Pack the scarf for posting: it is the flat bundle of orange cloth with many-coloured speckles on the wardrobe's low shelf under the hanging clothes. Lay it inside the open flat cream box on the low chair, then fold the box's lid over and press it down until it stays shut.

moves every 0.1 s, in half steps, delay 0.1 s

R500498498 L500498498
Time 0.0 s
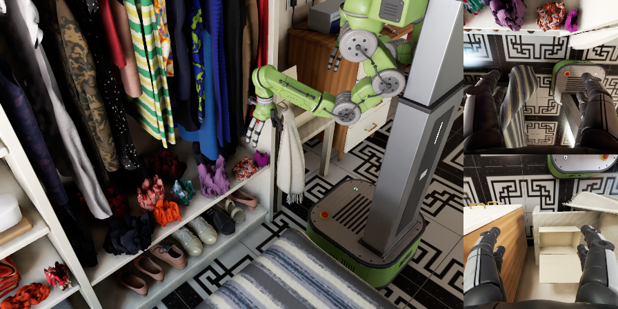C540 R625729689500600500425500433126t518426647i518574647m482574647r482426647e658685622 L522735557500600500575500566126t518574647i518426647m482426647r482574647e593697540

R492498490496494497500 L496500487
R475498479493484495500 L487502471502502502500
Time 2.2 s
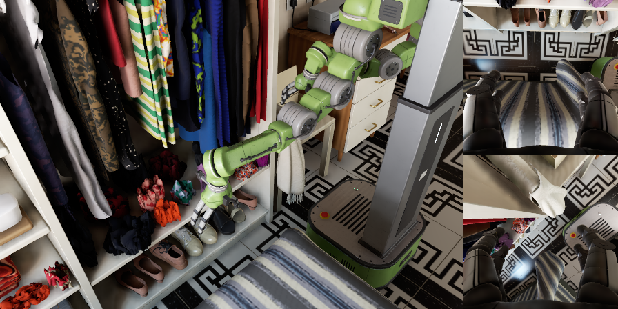C540 R556722592479594526598521501117t518434647i518567648m482567648r482433648e643686599 L475737457488598515575499566126t518574647i518426647m482426647r482574647e542678498

R390492446527442497500t500502501i500495501m500496501r500505501
R385490453527446497500t500495499i500506498m500506498r500494498
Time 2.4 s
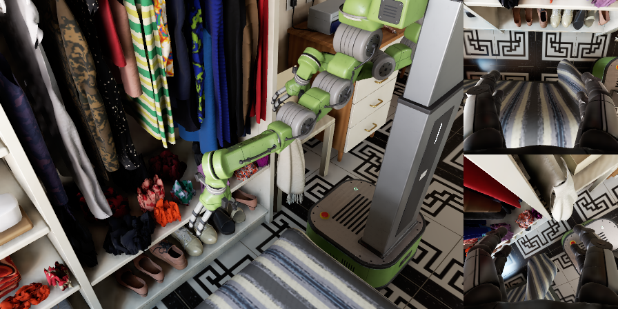C540 R545722586475592531595517525112t518436648i518564649m482564649r482436649e634683594 L474737456487598515575500566126t518574647i518426647m482426647r482574647e542676497

R387492459525450496500t500500499i500502499m500502499r500498499
R393492464523454494500t500497499i500504498m500504498r500496498
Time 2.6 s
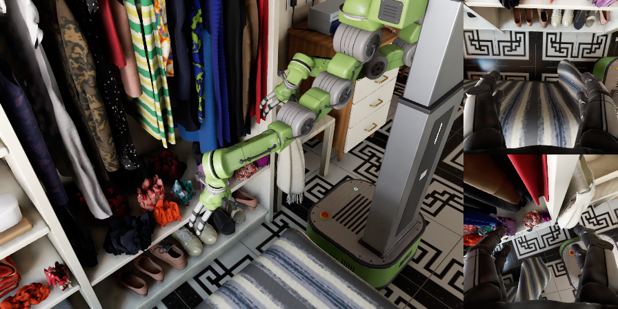C540 R533721581472589535589511544114t518435648i518564648m482565648r482436648e624680589 L474737456487598514575500566126t518574647i518426647m482426647r482574647e542677497

R410492472519462495500
R434492482514470499500m500501499
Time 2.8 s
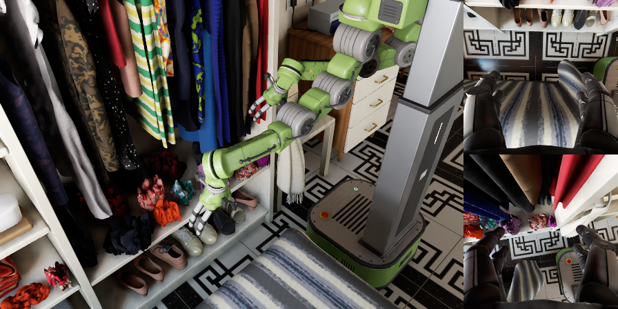C540 R522720577469587538582504558117t518434647i518566647m482567647r482434647e615675584 L474737456487598514575500566126t518574647i518426647m482426647r482574647e542677497

R463496491508482501500
hold
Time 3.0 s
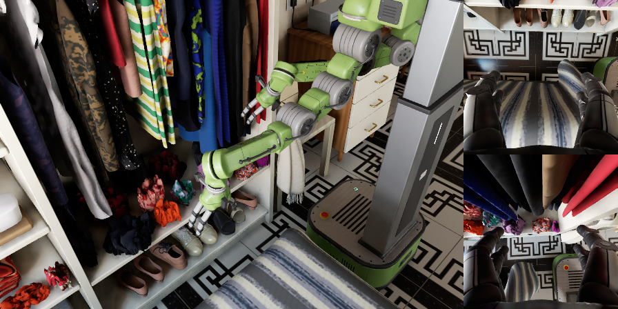C540 R516720575467586539576499565119t518432647i518567647m482567647r482433647e609671581 L474737456487598514575500566126t518574647i518426647m482426647r482574647e542677497

R497498504500498502500
hold
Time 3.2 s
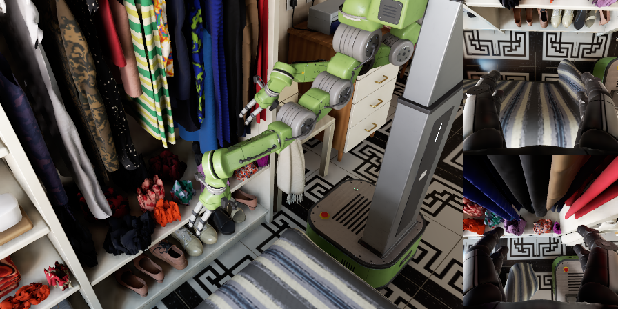C540 R515720575466585539575500566119t518432647i518567647m482567647r482433647e608670581 L474737456487598514575500566126t518574647i518426647m482426647r482574647e542677497

hold
hold
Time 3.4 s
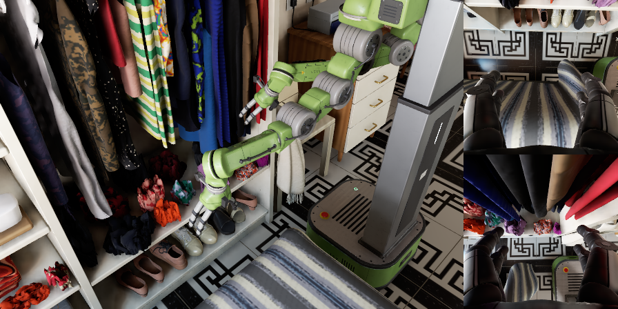C540 R514720575465585539575500567119t518432647i518567647m482567647r482433647e608670581 L474737456487598514575500566126t518574647i518426647m482426647r482574647e542677497

hold
R504498501
R506496503 L506496501
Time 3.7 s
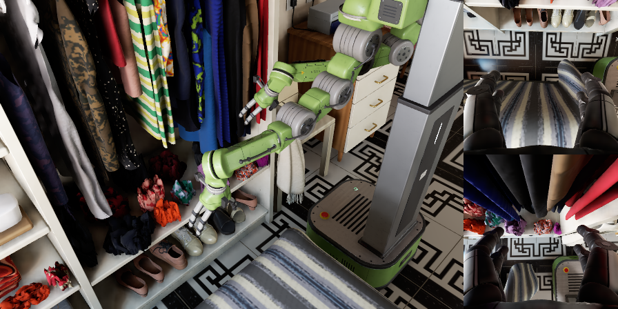C540 R514720575465585539575500567119t518432647i518567647m482567647r482433647e608670581 L474737456487598514575500566126t518574647i518426647m482426647r482574647e542677497

hold
hold
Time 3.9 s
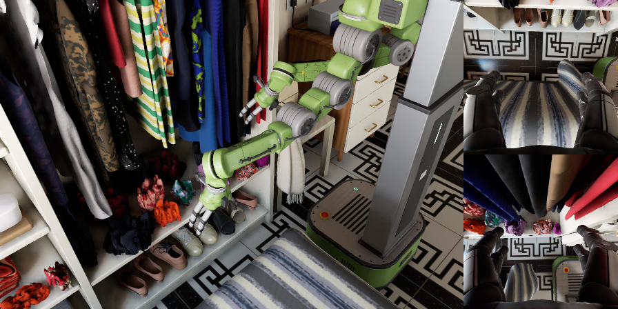C540 R515719576465585539575500567119t518432647i518567647m482567647r482433647e608670581 L474737456487598514575500566126t518574647i518426647m482426647r482574647e542677497

hold
R502500500
R502504500 L502502500
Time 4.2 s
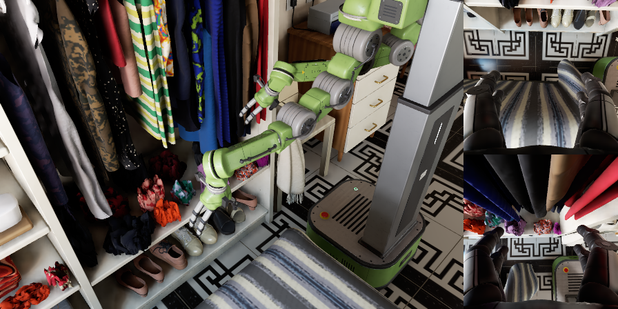C540 R515719576465585539575500567119t518432647i518567647m482567647r482433647e608670581 L474737456487598514575500566126t518574647i518426647m482426647r482574647e542677497

R502510500e496506497 L502510500e496504497
R504520501e498518498 L502518500e496514497
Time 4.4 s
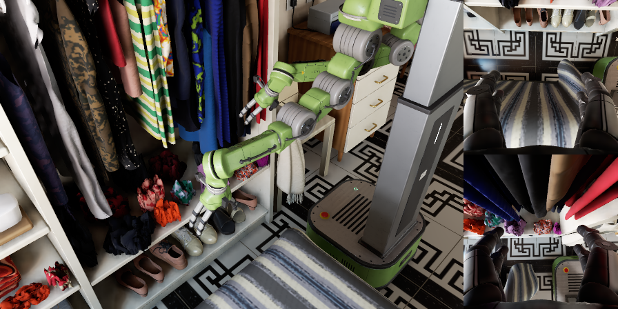C540 R515720576465585539575500567119t518432647i518567647m482567647r482433647e608670581 L474738456487598515575500566126t518574647i518426647m482426647r482574647e542677497

R504528501e498528498 L504528501e496526497
R502534500e498534498 L504534501e498534498
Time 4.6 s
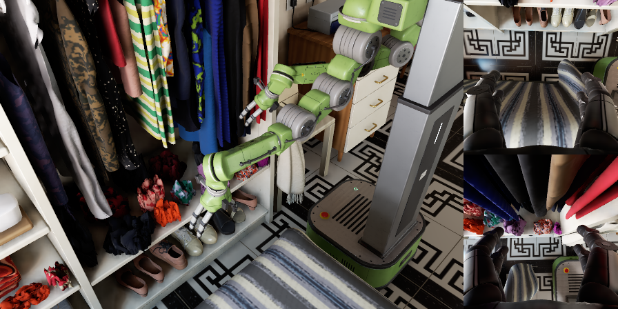C540 R515723576465585539575500566119t518432647i518567647m482567647r482433647e608672581 L474740456487598515575500566126t518574647i518426647m482426647r482574647e542679497

R502542500e496538497 L502542502e498538498
R502546500e498540498 L502546500e496540497
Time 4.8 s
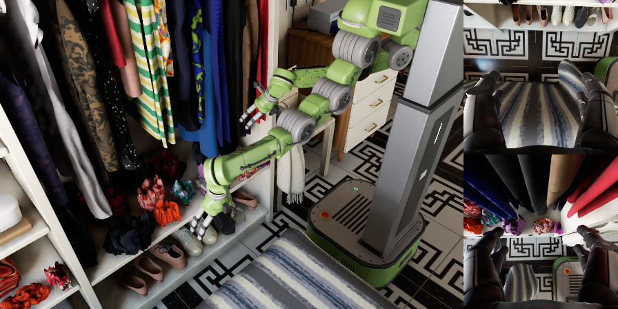C540 R515727576465585539575500567119t518432647i518567647m482567647r482433647e608676581 L475745456487598515575500566126t518574647i518426647m482426647r482574647e542682497

R504544501e498542498 L502544500e496540497
R502542500e498540498 L504540501e498540498
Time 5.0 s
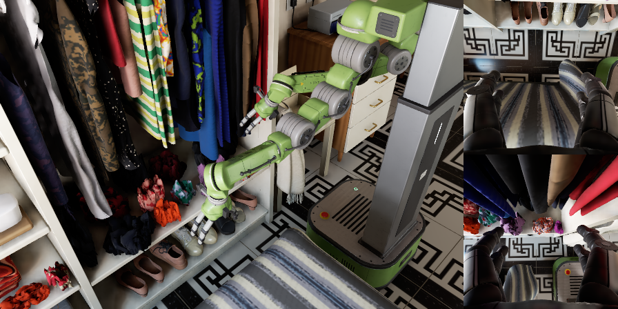C540 R515732576465585539575500567119t518432647i518567647m482567647r482433647e608680581 L474750456487598514575500566126t518574647i518426647m482426647r482574647e542687497

R502540500e496540497 L504538503e498540498
R502540500e496540497 L504540503e496540497
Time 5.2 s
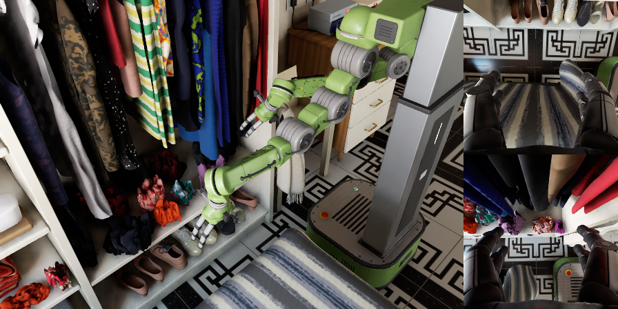C540 R515737576465585539575500567119t518432647i518567647m482567647r482433647e608685581 L474754456487598514575500566126t518574647i518426647m482426647r482574647e542691497

R502540500e498540498 L502540500e496540497
R502538500e498538498 L502538500e496538497
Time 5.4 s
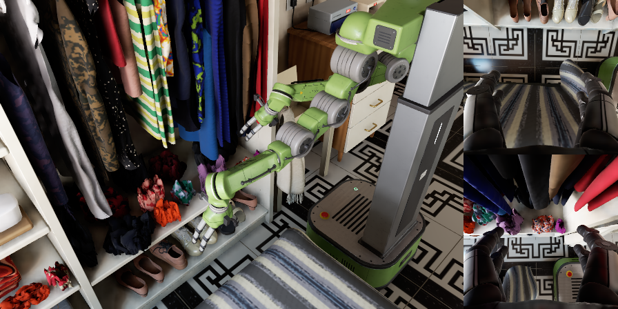C540 R515741576465585539575500567119t518432647i518567647m482567647r482433647e608689581 L475759456487598515575500566126t518574647i518426647m482426647r482574647e542696497

R504536501e498538498 L502536500e496538497
R504538501e498538498 L502538500e496538497
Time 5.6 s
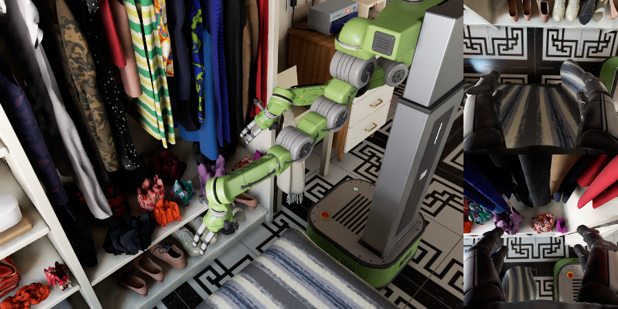C540 R515745576465585539575500567119t518432647i518567647m482567647r482433647e608694581 L474763456487598514575500566126t518574647i518426647m482426647r482574647e542700497

R502540500e498540498 L502538500e496538497
R502538500e496538497 L502538500e498538498
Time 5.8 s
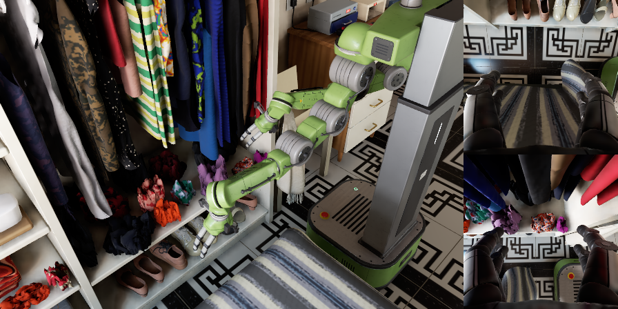C540 R515750576465585539575500567119t518432647i518567647m482567647r482433647e608698581 L474767456487598514575500566126t518574647i518426647m482426647r482574647e542704497

R502538500e496538497 L504538501e498540498
R502538500e498538498 L504538501e498540498
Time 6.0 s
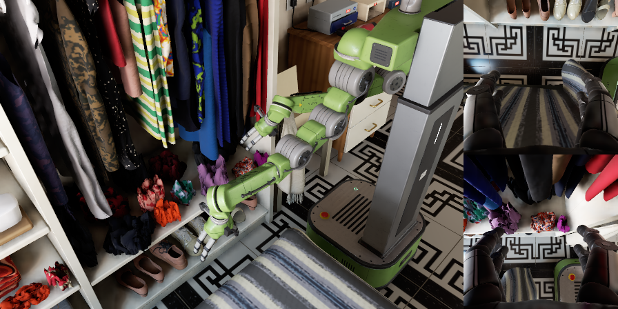C540 R515754576465585539575500567119t518432647i518567647m482567647r482433647e608702581 L474772456487598514575500566126t518574647i518426647m482426647r482574647e542708497

R502538498e498538498 L502536500e496538497
R502538500e498538498 L502536500e496538497
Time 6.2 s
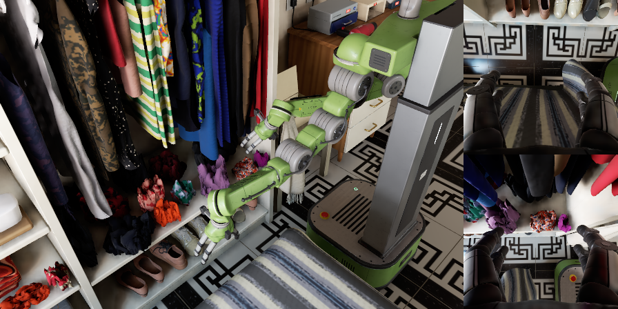C540 R515758576465585539575500567119t518432647i518567647m482567647r482433647e608707581 L475776456487598514575500566126t518574647i518426647m482426647r482574647e542713497

R502538500e498540498 L502538502e496538497
R502538500e498538498 L502538502e498538498
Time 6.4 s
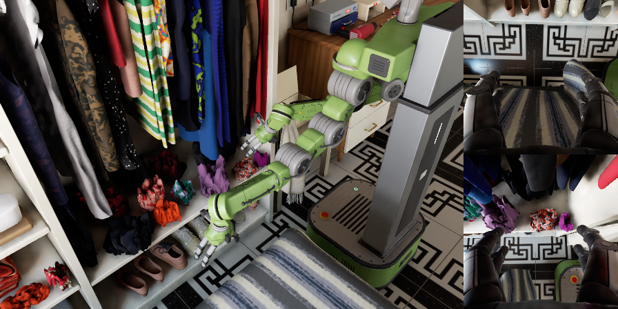C540 R515763576465585539575500567119t518432647i518567647m482567647r482433647e608711581 L474780456487598515575500566126t518574647i518426647m482426647r482574647e542717497

R502536500e498538498 L502536500e498538498
R504540501e498540498 L502540500e498540498
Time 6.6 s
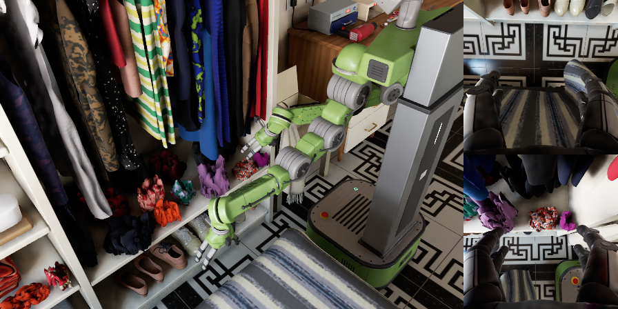C540 R515767576465585539575500567119t518432647i518567647m482567647r482433647e608715581 L474784456487598515575500566126t518574647i518426647m482426647r482574647e542721497

R504540501e498540498 L502538500e498538498
R502540500e498538498 L502540500e498538498
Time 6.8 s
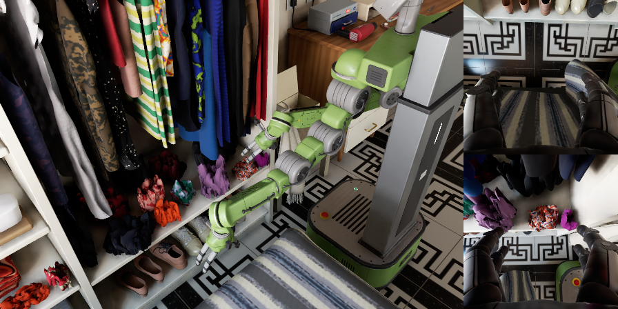C540 R515771576465585539575500566119t518432647i518567647m482567647r482433647e608719581 L474789456487598515575500566126t518574647i518426647m482426647r482574647e542725497

R502536500e496536497 L502536500e498538498
R502538500e498538498 L504538501e498538498
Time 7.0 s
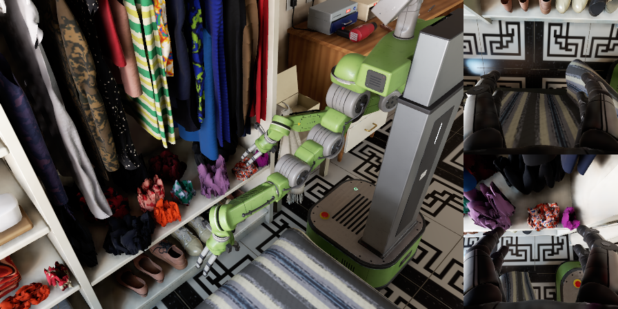C540 R515775576465585539575500567119t518432647i518567647m482567647r482433647e608723581 L474793456487598515575500566126t518574647i518426647m482426647r482574647e542729497

R502534500e498536498 L502532500e498536498
R502538500e498538498 L502538500e498538498
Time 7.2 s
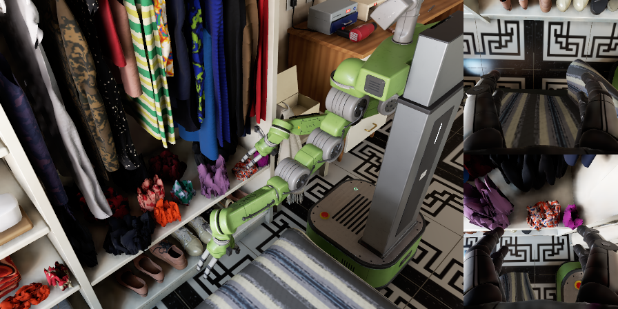C540 R515779576465585539575500567119t518432647i518567647m482567647r482433647e608728581 L474797456487598514575500566126t518574647i518426647m482426647r482574647e542734497

R502540500e498538498 L502538500e498538498
R502538500e498536498 L502536500e498536498
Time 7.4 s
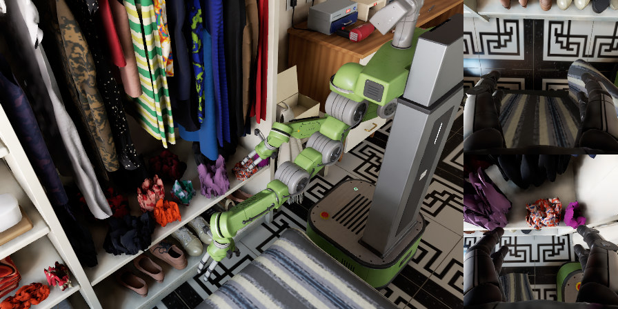C540 R515784576465585539575500567119t518432647i518567647m482567647r482433647e608732581 L474801456487598515575500566126t518574647i518426647m482426647r482574647e542738497

R502532500e498534498 L502532500e498534498
R502532500e498534498 L502532500e498534498
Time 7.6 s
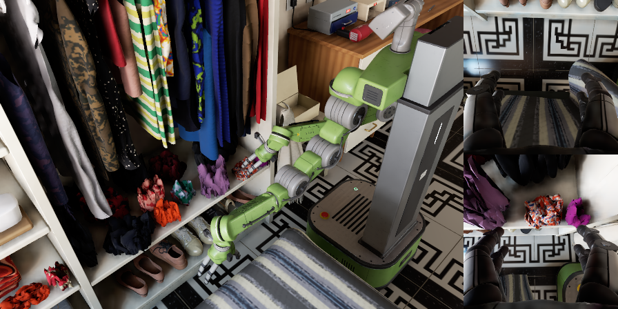C540 R515787576465585539575500567119t518432647i518567647m482567647r482433647e608736581 L474805456487598514575500566126t518574647i518426647m482426647r482574647e542742497

R502536500e498536498 L502536502e498536498
R502534500e498536498 L502534502e498536498
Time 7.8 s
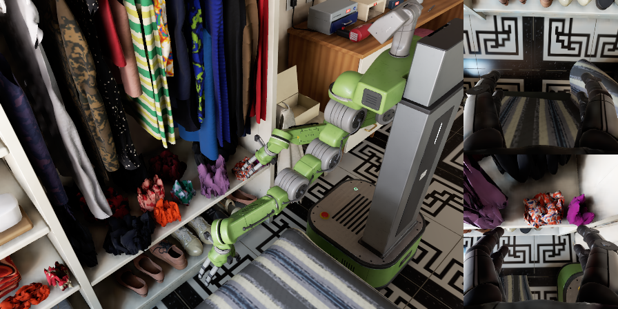C540 R515791576465585539575500567119t518432647i518567647m482567647r482433647e608739581 L474809456487598514575500566126t518574647i518426647m482426647r482574647e542746497

R502526500e498532498 L502526500e498534498
R502518500e498526498 L502516500e498526498
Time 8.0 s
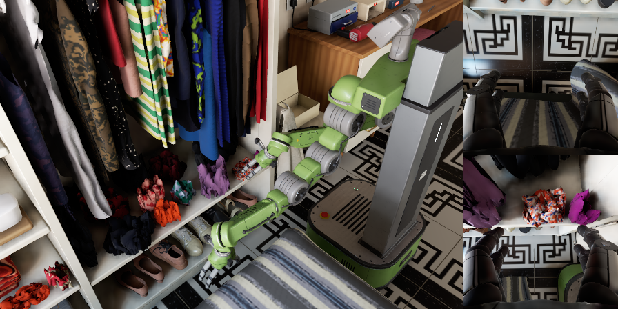C540 R515795576465585539575500567119t518432647i518567647m482567647r482433647e608743581 L474812456487598515575500566126t518574647i518426647m482426647r482574647e542750497

R502510500e498514498 L502508500e498514498
hold
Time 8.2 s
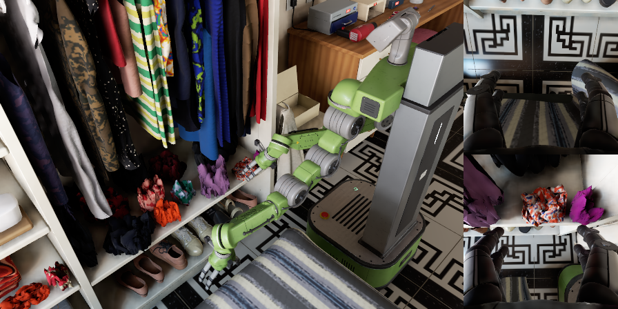C540 R515796576465585539575500567119t518432647i518567647m482567647r482433647e608746581 L474814456487598514575500566126t518574647i518426647m482426647r482574647e542753497

hold
hold
hold
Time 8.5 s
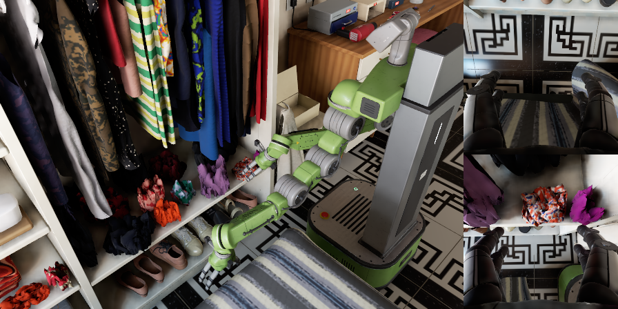C540 R515797576465585539575500567119t518432647i518567647m482567647r482433647e608747581 L474814456487598514575500566126t518574647i518426647m482426647r482574647e542753497

R492504513
R479508529502500502500
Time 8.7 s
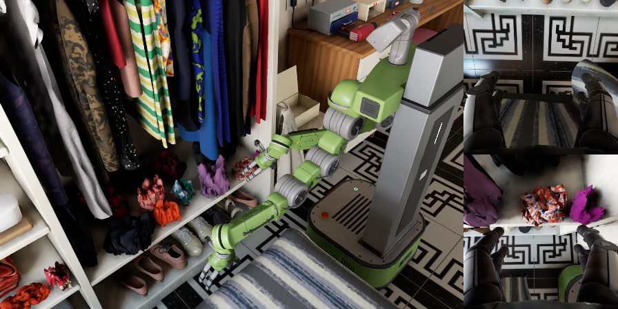C540 R515797576465585539575500567119t518432647i518567647m482567647r482433647e608747581 L474814456487598515575500566126t518574647i518426647m482426647r482574647e542753497

R466514545
R458518551502500502500
